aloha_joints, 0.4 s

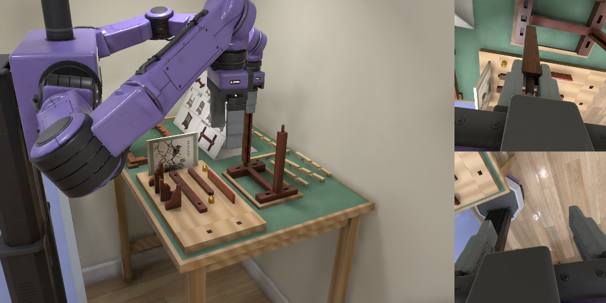R joints 171 90 41 122 -2 -158 106, 349 -382 363, 0 0 -100, 0 -100 0, 94. L joints 105 24 75 78 -43 -102 93, 572 98 229, 0 0 -100, 19 -98 0, 21. Torso joints 845. Base. Camera 141 -1060 653, 27 86 -43, 96 -29 3
[1.834, 0.423, 1.307, 1.354, -0.749, -1.777, 1.629, 0.23, 2.978, 1.570, 0.722, 2.132, -0.041, -2.765, 1.844, 1.00, 0.845, 0.000, 0.000, 0.000]

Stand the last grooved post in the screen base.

[1.804, 0.453, 1.322, 1.315, -0.773, -1.791, 1.576, 0.00, 2.978, 1.572, 0.722, 2.134, -0.041, -2.768, 1.847, 1.00, 0.846, 0.000, 0.000, 0.000]
